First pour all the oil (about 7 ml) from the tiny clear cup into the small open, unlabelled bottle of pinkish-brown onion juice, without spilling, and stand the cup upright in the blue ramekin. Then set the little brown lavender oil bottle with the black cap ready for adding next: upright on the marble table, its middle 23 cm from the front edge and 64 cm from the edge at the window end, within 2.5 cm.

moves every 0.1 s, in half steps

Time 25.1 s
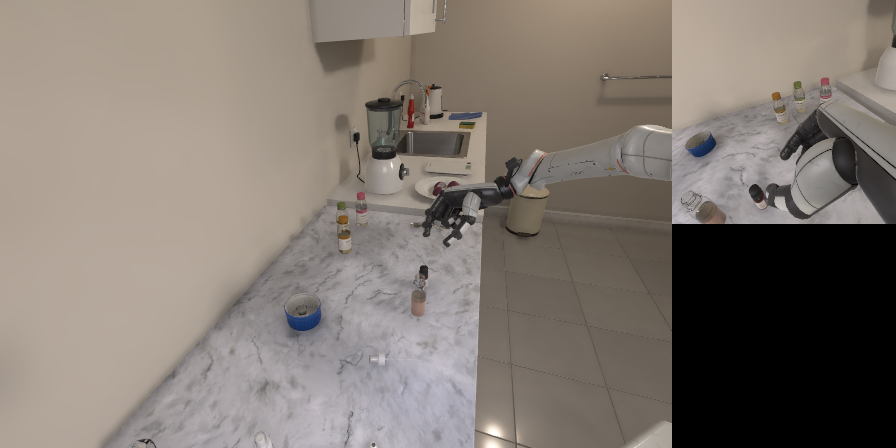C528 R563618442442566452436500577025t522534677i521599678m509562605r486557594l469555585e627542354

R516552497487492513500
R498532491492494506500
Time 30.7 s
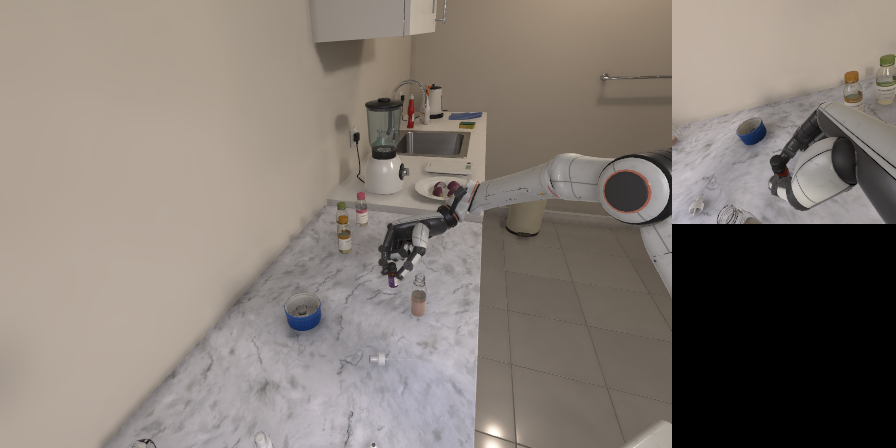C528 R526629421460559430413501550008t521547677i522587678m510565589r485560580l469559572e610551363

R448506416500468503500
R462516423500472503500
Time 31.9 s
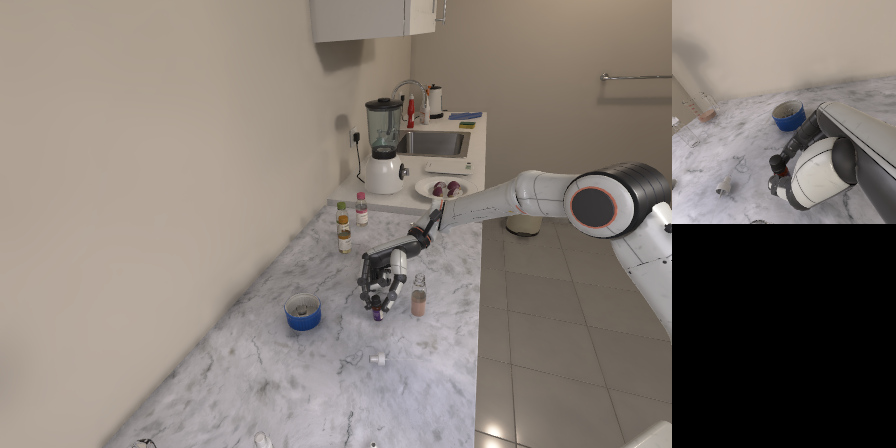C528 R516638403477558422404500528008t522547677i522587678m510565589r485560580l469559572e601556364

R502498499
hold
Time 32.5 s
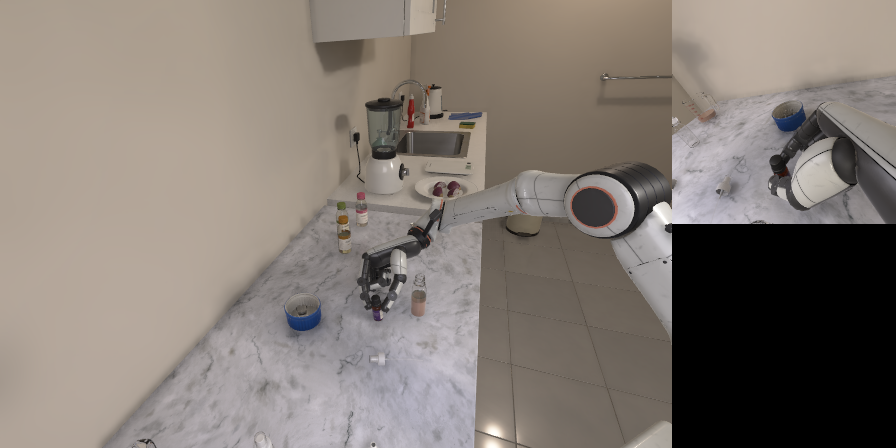C528 R516638403477558422404500528008t522547677i522587678m510565589r485560580l469559572e601556364

hold
hold
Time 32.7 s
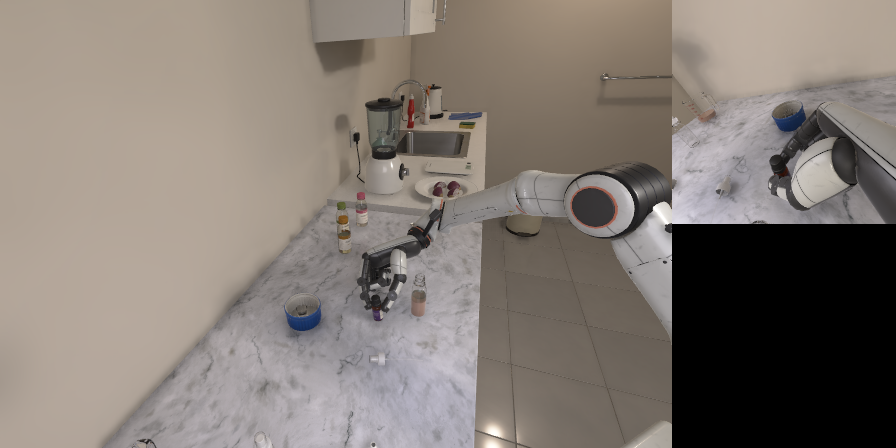C528 R516638403477558422404500528008t522547677i522587678m510565589r485560580l469559572e601556364

hold
Rt500506498i500494498
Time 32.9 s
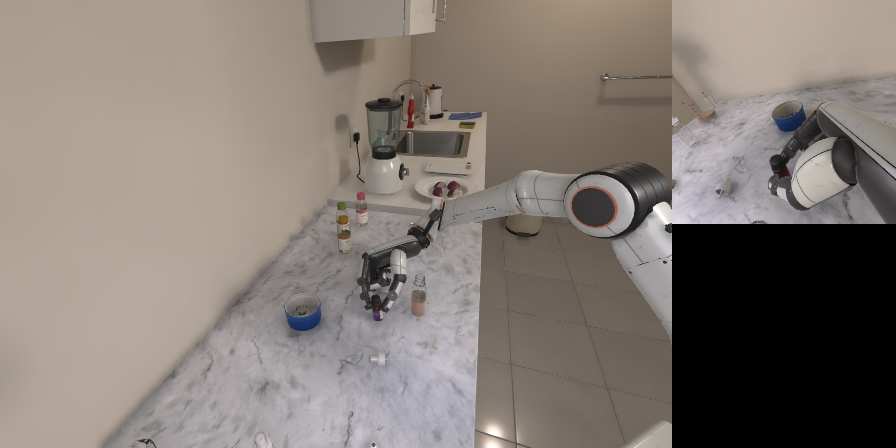C528 R516638403477558422404500528008t522547677i522587678m510565589r485560580l469559572e601556364

Rt501500500i499500500r501500500l499500500
Rt500499500i500501500
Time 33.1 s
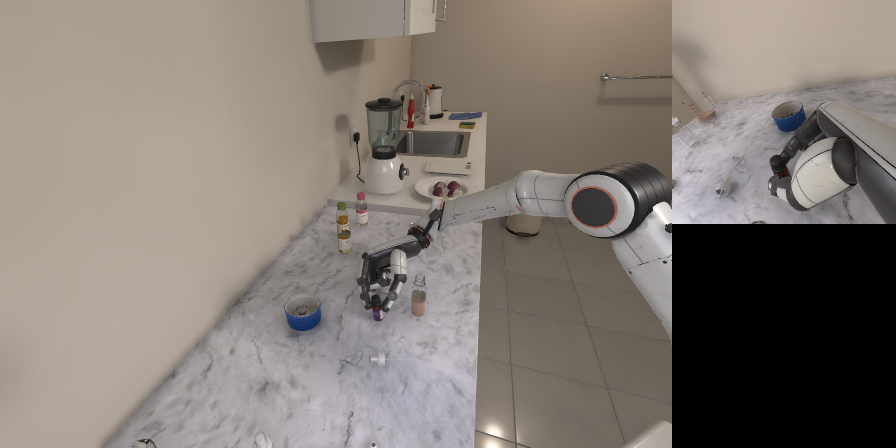C528 R516638403477558422404500528009t522546677i522588678m510565589r486560580l468559572e601556364

Rt500499500i500502500
Rt500498500i500502500
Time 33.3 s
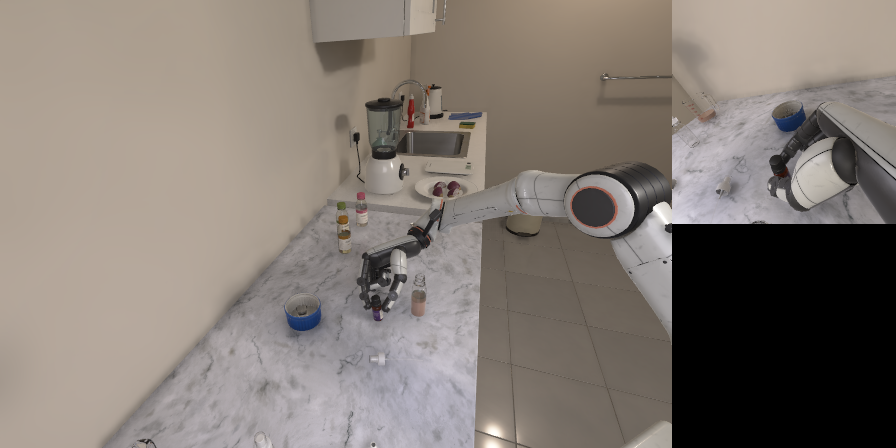C528 R516638403477558422404500528011t522545677i522589678m510565589r486560580l468559572e601556364

Rt500498500i500503500r499500500l501500500
Rt500493500i500506500m500498506r499499502l501500502
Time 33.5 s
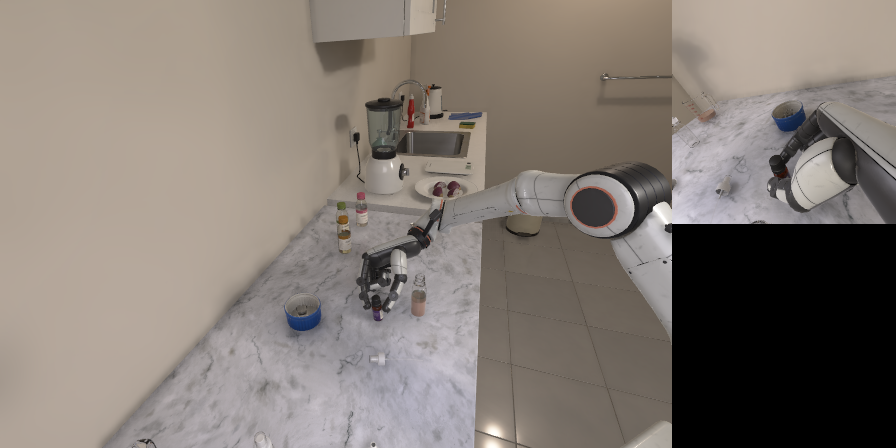C528 R516638403477558422404500528013t522543677i522590678m510565589r486560580l468559572e601556364

Rm499500506r500497509l502496505
Rt499496500m499499506l502497509
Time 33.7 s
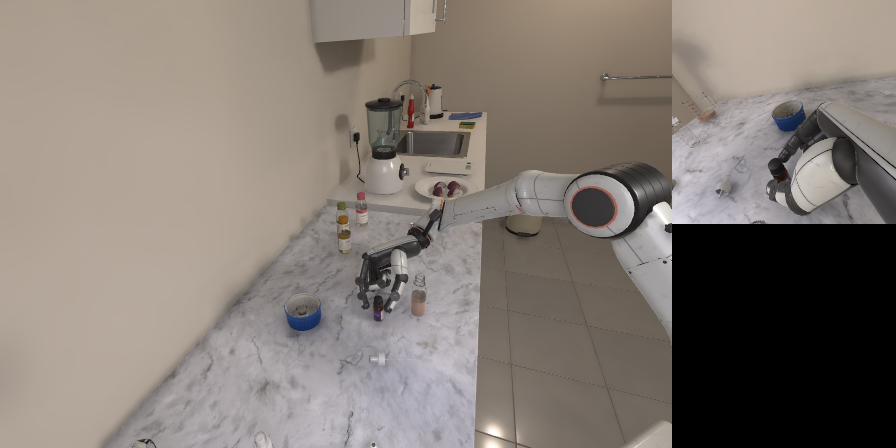C528 R516638403477558422404500528017t522540677i522594678m510563592r486560581l468559574e601556364

Ri499500500m500497507r500499504l501499505
R503494503m500497507r500500503l500500504
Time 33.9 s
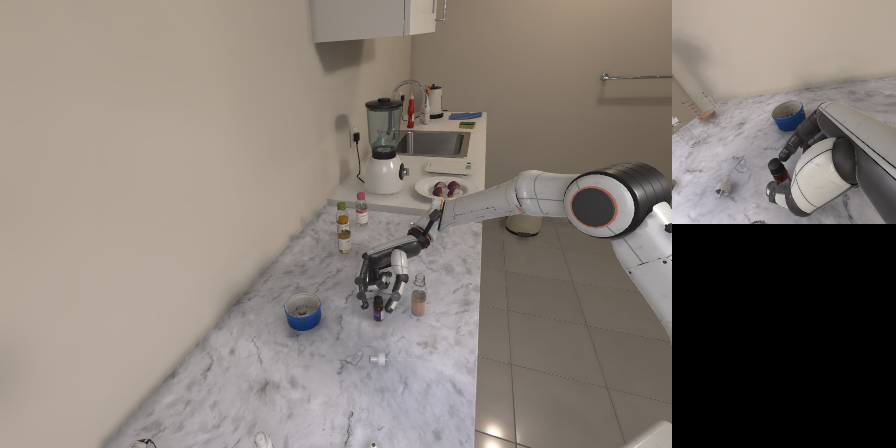C528 R516638403477558422404500528020t521538677i522596678m509562597r486557588l470556580e601556364

R506488511m500498506r500500503
R511476522m500500503l500500502
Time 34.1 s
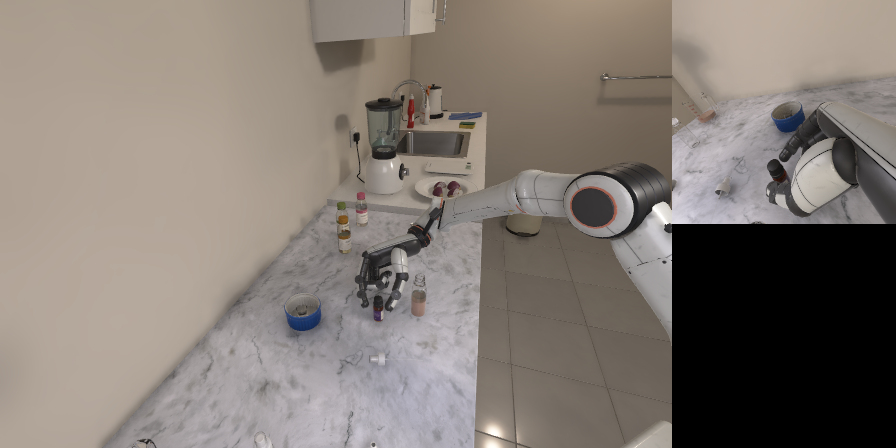C528 R516637404477558422404500528019t521538677i521596678m509560601r486557589l469556581e601556364

R514462533m500501503r500500503l501500502
R513446538
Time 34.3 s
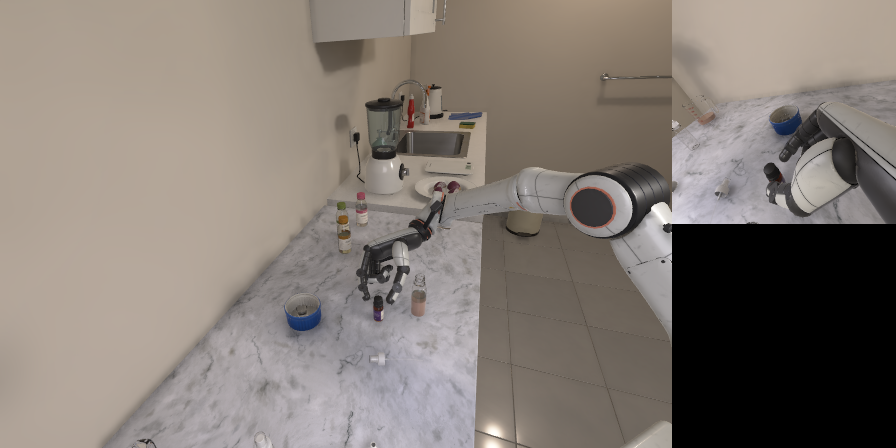C528 R517633408477558422404500528019t521537677i521596678m509560603r486557592l469556583e602557365

R513432541r500500502l501499502
R513418541t500495500i500504500m499501502
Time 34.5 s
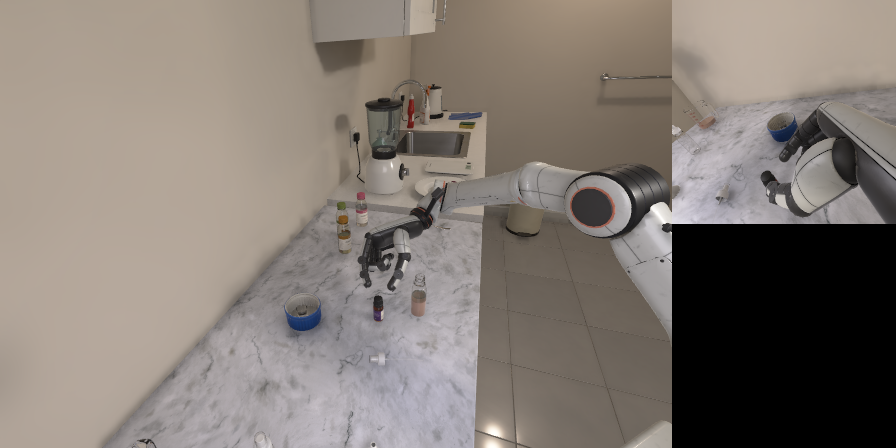C528 R519626412477559422404500528019t521538677i521595678m509561604r486557593l470556584e603558366

R514408543t500490500i500510500
R515410540t500485500i500515500m500501501
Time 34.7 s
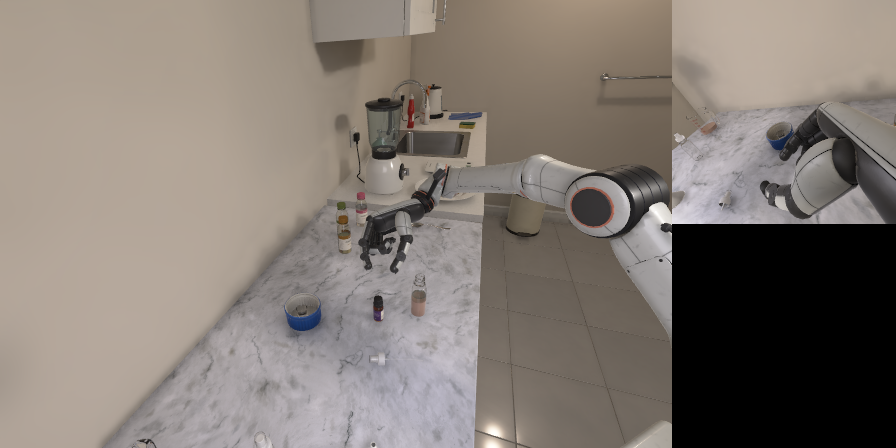C528 R520616418477559422404500528027t521533677i522600678m509561605r486557594l470555585e604559367

R512418534t500488500i500512500
R509436526
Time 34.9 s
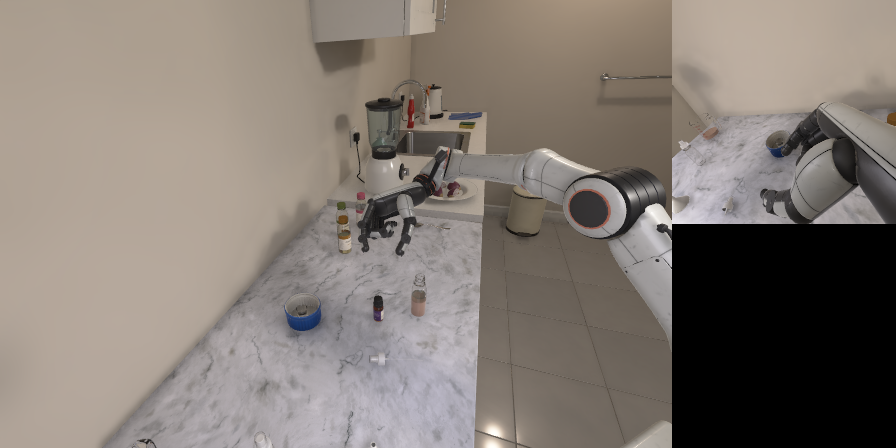C528 R521607422477559422404500528042t521523677i521610678m509562605r486557594l470555585e604560369

R507458518
R504478507
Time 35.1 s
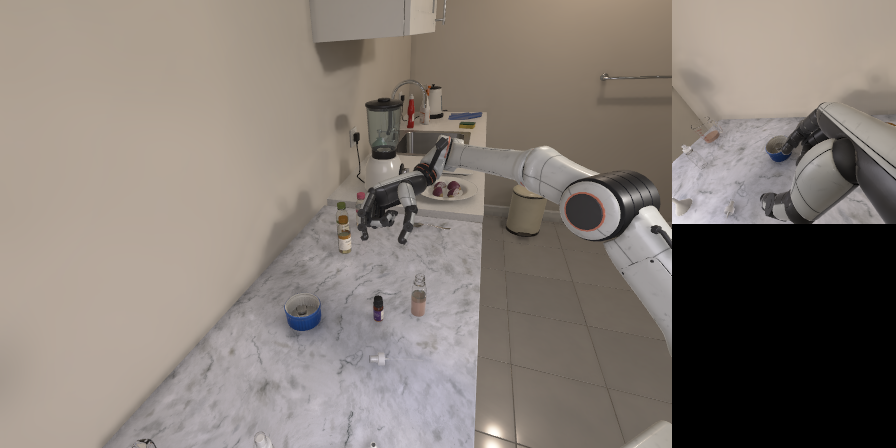C528 R522602424477559422404500528045t521521677i522612678m509562605r486557594l470555585e604562370

R503492500
hold
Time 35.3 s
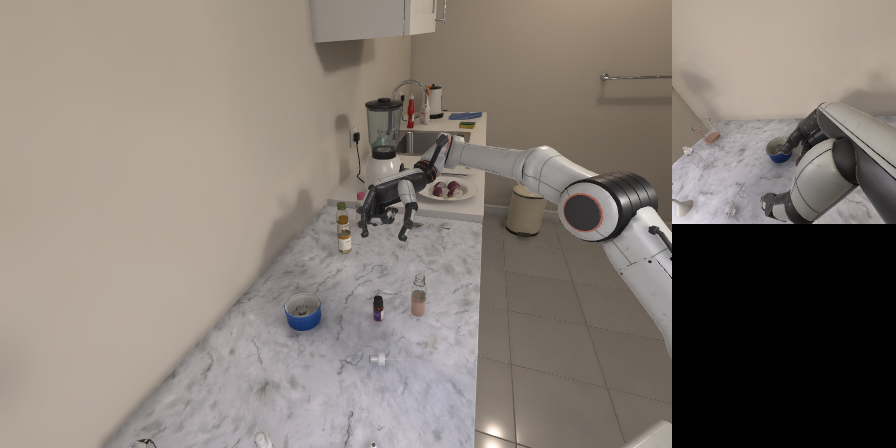C528 R522601424477559422404500528045t521521677i522612678m509562605r486557594l470555585e604563371

hold
hold
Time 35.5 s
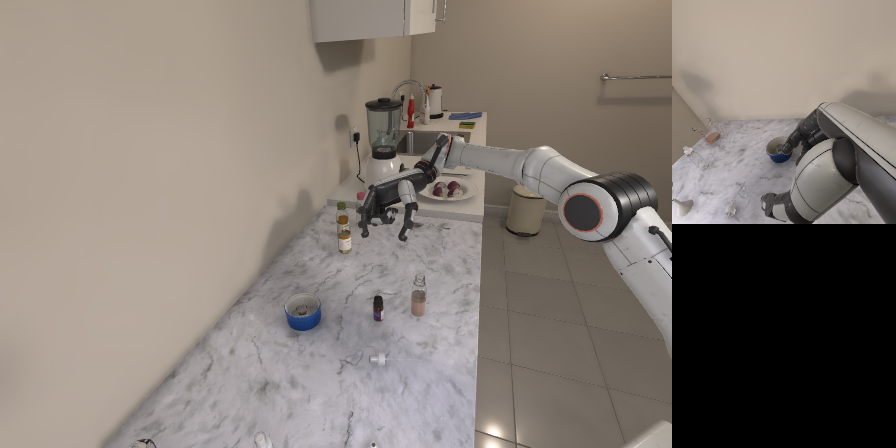C528 R522601424477558422404500528045t521521677i522612678m509562605r486557594l470555585e604563371

hold
hold
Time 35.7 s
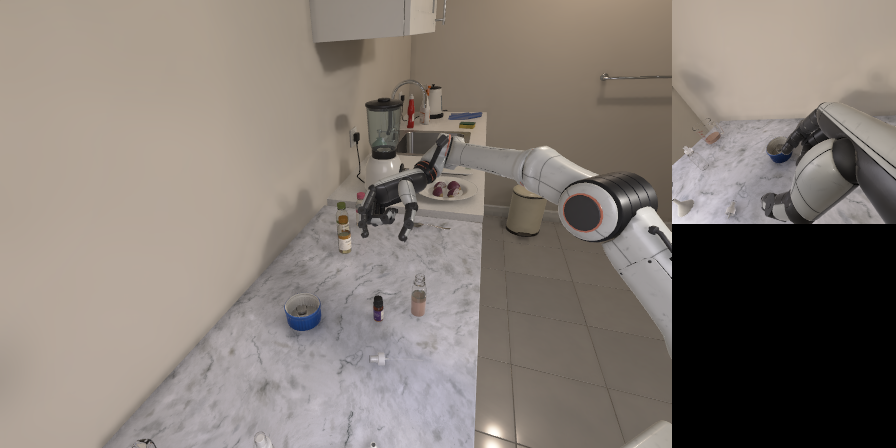C528 R522601424477558422404500528045t521521677i522612678m509562605r486557594l470555585e604563371

R502496499
hold
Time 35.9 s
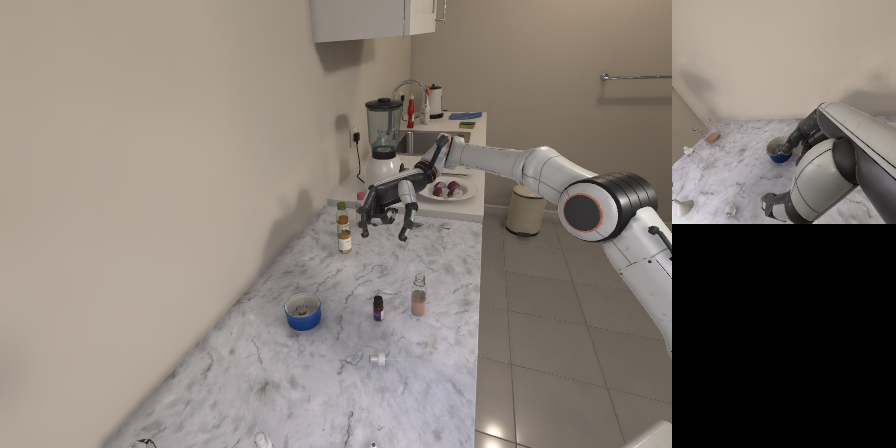C528 R522601424477558422404500528045t521521677i522612678m509562605r486557594l470555585e604563371

hold
hold
